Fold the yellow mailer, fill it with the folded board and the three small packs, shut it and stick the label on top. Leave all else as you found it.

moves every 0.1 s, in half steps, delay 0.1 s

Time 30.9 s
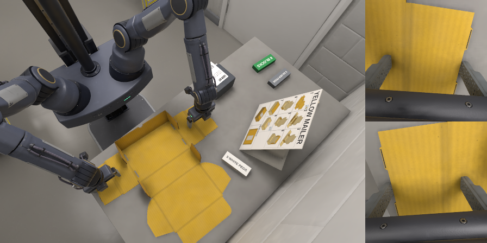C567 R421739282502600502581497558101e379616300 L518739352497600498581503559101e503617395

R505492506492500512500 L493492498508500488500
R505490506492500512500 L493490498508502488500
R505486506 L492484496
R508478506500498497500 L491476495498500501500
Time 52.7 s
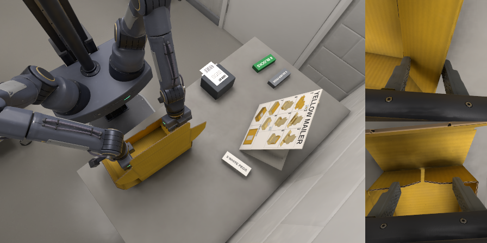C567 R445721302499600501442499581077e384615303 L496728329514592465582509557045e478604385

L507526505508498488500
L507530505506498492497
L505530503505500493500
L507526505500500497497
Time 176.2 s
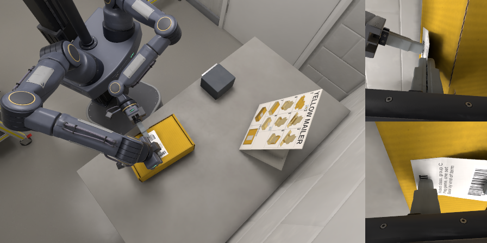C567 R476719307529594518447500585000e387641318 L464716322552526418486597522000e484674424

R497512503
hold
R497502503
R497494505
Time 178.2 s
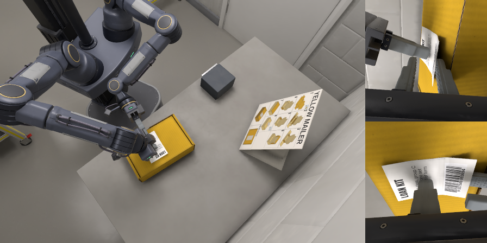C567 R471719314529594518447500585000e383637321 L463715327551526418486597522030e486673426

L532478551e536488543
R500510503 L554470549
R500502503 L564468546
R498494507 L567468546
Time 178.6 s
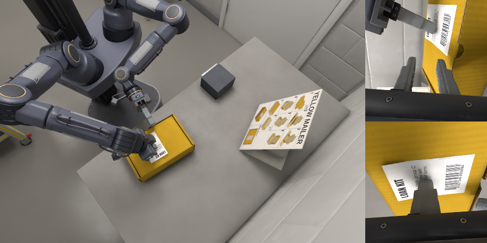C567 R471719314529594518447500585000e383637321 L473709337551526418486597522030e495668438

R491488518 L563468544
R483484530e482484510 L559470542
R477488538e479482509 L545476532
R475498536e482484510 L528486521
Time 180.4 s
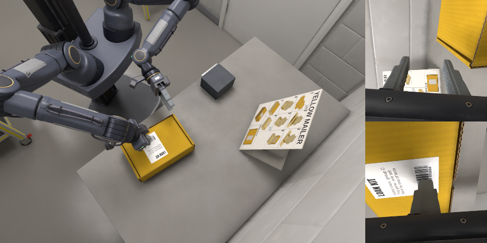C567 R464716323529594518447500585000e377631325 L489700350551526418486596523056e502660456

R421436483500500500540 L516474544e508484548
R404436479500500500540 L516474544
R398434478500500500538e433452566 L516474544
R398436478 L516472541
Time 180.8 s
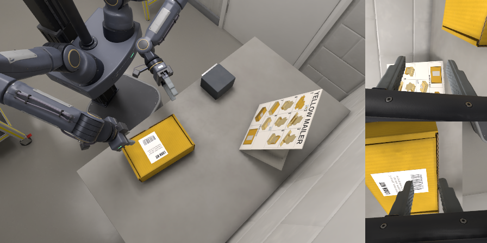C567 R446703318529594518447500585044e364621335 L492695359551526418486596523060e504655466

R408444480 L515476537
R430456485 L512482529
R453470490 L507488520
R476484496 L503494510
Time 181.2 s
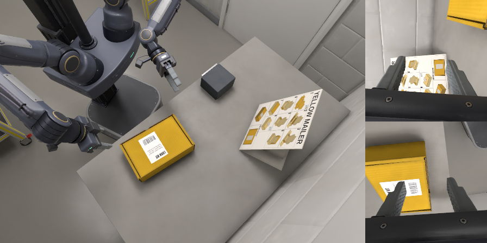C567 R429692314529594518447500585060e355611350 L495690366551526418487597522060e504650476

hold
hold
hold
hold
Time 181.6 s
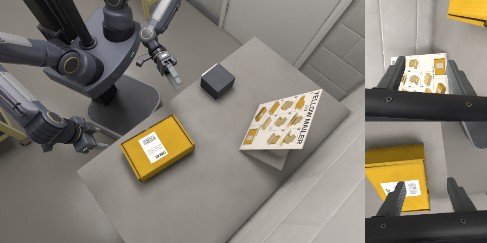C567 R427691314529594518447500585060e355609352 L495690366551526418486596523060e504649478

hold
L498500501
hold
hold
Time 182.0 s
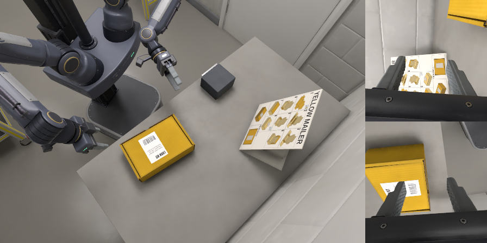C567 R427691314529594518447500585060e355610352 L495690366551526418486596523060e504649477

L497498503
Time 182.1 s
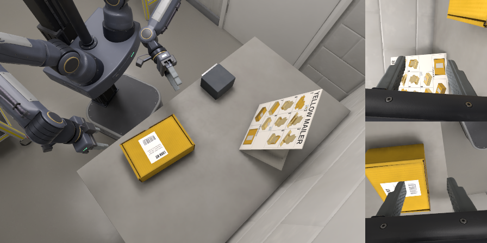C567 R427691314529594518447500585060e355610352 L495690366551526418486596523060e504649477

hold
hold
hold
hold
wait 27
done
